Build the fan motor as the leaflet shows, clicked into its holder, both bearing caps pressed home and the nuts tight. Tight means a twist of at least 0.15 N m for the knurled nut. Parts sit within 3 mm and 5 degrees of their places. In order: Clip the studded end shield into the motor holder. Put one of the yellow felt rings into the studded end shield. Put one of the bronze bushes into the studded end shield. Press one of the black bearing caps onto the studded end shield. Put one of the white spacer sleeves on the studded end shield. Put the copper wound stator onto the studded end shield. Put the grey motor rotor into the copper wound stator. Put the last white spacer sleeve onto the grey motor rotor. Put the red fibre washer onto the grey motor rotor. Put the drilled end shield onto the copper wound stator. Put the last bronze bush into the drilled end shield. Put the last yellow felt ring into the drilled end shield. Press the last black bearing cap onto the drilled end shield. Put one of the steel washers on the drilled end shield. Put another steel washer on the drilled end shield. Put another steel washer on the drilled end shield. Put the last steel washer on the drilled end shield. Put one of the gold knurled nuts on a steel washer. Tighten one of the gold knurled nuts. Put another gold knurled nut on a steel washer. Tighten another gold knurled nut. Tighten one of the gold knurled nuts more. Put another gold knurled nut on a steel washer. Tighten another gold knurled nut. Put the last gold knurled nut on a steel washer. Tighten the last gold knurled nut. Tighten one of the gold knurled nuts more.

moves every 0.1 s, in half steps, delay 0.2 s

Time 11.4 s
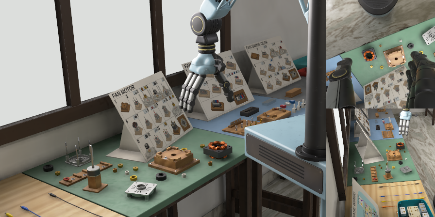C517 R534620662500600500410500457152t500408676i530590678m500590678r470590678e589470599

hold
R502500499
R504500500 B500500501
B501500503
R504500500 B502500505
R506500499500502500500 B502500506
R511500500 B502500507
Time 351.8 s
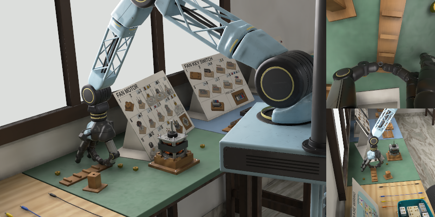C517 R434677667500600500422500562007t500483658i530607670m500514660r470608670e491516623

R500482500i500494503r500495502
R502484499
R502490499
R500494500r500499501
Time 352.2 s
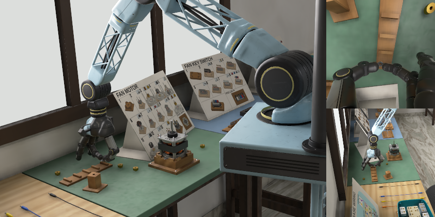C517 R434672667500600500422500562007t500483658i530601673m500514660r470601673e493514623

hold
hold
hold
R506486495500494500500
R517470488500486500500
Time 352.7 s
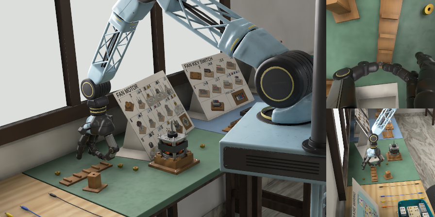C517 R434672667500600500422500562007t500483658i530600674m500514660r470600674e493513622

R530454484500478500500
R541448484499474498500
R544452486499470498500
R546458490500468500500
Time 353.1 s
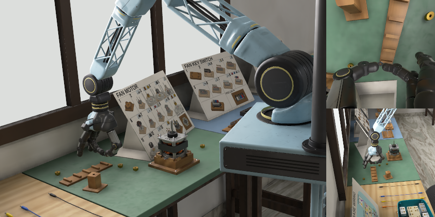C517 R439665665500600501415500552007t500483658i530600674m500514660r470600674e499504621

R550462495500466500500
R555460495497466499500
R557460494497466499500
R557460494499466498500
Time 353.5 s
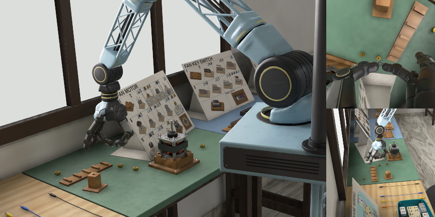C517 R449656663500600501405499530007t500483658i530600674m500514660r470600674e510494621

R557462494499466498500
R557464496499468498500
R559468504499468498500
R560472510499470498500
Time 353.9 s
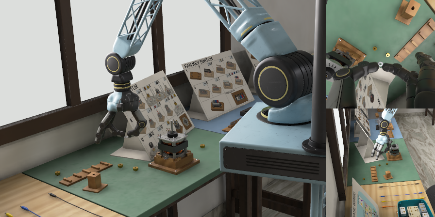C517 R462647661500600501400500504007t500483658i530600674m500514660r470600674e522485621

R563476522500478500500
R566480534498484501500
R569486541497486499500
R567490546499488498500
